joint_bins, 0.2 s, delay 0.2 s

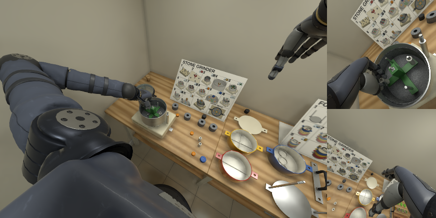R joints 105 15 -72 91 -111 101 -110, 550 2 517, 0 0 -100, 100 0 0, 96, tips 15 -12 123, 21 106 124, 4 106 125, -13 107 122, -28 104 102. L joints 47 92 -82 120 29 -39 63, 412 438 138, -1 10 -99, -100 -5 1, 7, tips 14 -33 124, 23 -52 125, 6 -57 125, -10 -43 57, -21 -42 52. Torso joints 804. Base. Head 40 52. Camera 108 49 709, 48 40 -78, 64 -77 0

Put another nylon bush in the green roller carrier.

128 128 128 128 128 128 128 255 128 128 128 128 128 128 128 128 128 128 128 128 128 128 128 128 127 128 127 128 128 128 0 128 128 128 128 128 128 128 128 128 128 128 128 128 128 128 128 128 128 128 128 128
